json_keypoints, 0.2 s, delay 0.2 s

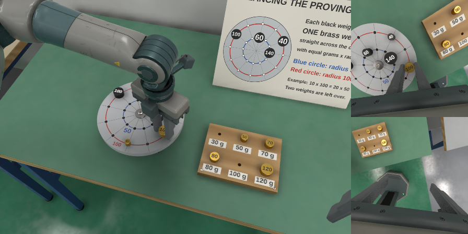R 476 -231 307, 0 0 -100, 0 -100 0, 128. L 518 213 96, 0 0 -100, 0 -100 0, 29. Base. Camera 260 -47 721, 42 35 -84, 62 -79 -2
{"right": {"points": [476.1, -230.6, 426.5, 475.8, -156.6, 306.5, 475.8, -304.6, 306.5]}, "left": {"points": [518.1, 213.5, 215.7, 518.1, 189.0, 95.8, 518.0, 237.7, 95.7]}, "base": [0.0, 0.0, 0.000]}

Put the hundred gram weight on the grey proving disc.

{"right": {"points": [476.0, -230.6, 426.6, 475.6, -156.5, 306.7, 475.6, -304.5, 306.5]}, "left": {"points": [518.6, 213.6, 206.0, 518.7, 194.1, 86.0, 518.6, 232.8, 85.9]}, "base": [-0.1, 0.0, -0.001]}
